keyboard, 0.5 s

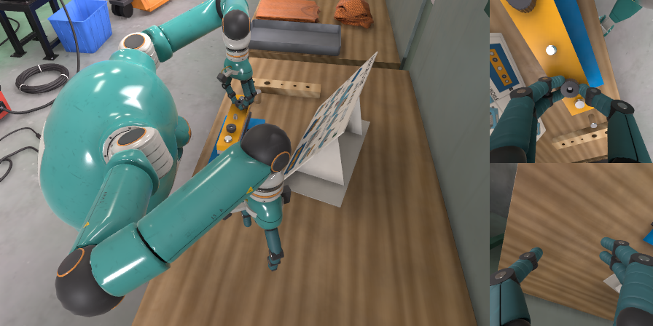R 27 570 358, 0 100 -1, -33 1 94, 86, tips 0 -52 145, 12 51 147, -12 51 147. L -25 610 865, 1 100 -1, -78 1 62, 17, tips 0 18 145, 12 -17 146, -12 -16 146. Base. Camera 784, -1 71 70, 100 1 0

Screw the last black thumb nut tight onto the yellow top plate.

L> e19 x15 thumb 0 12 7 index 0 -10 5 middle 0 -9 5
